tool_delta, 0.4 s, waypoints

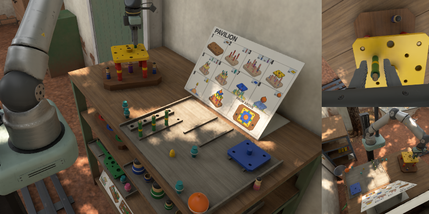R -119 496 1203, 0 100 0, 23 0 -97, 30. Base. Camera 1533, 0 59 81, 100 0 0

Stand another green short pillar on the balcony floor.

R501506450500500500500 B500500500
